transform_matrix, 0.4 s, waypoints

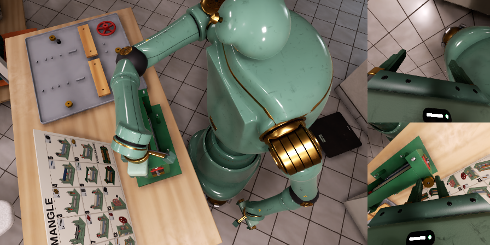R 438 107 1036, 0 0 -100, 34 94 0, 33. L 75 344 423, 1 0 -100, 0 -100 0, 110. Base. Camera 402 331 1765, -15 -39 -91, -94 35 1
right matrix: -0.940 0.340 -0.001 0.438 0.340 0.940 0.000 0.107 0.001 0.000 -1.000 1.036; gripper: 0.033
left matrix: 1.000 0.000 0.009 0.075 0.000 -1.000 0.005 0.344 0.009 -0.005 -1.000 0.423; gripper: 0.110
base: 0.000 0.000 0.000

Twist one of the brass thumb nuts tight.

right matrix: -0.927 -0.375 0.002 0.438 -0.375 0.927 0.000 0.106 -0.002 -0.001 -1.000 1.035; gripper: 0.000
left matrix: 1.000 0.000 0.009 0.075 0.000 -1.000 0.005 0.343 0.009 -0.005 -1.000 0.423
